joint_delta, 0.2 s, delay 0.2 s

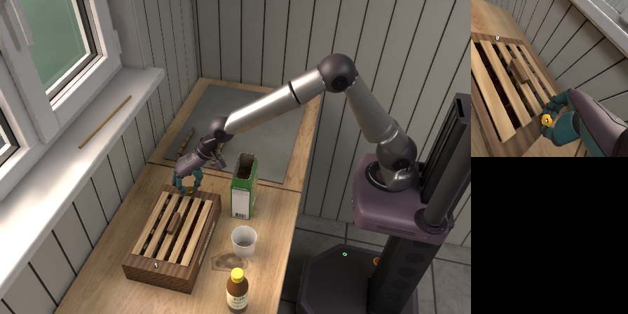R joints -14 40 2 82 18 23 -29, 658 204 103, 1 0 -100, 87 49 0, 17, tips 13 30 124, 25 62 126, 6 62 124, -10 42 57, -22 41 52. Torso joints 681. Base. Camera 283 984 1052, 20 -70 -69, -96 -27 -1

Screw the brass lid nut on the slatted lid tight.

R398498381508487489656485t506532487i496483493m500488495r499501499l500501499 B500500500
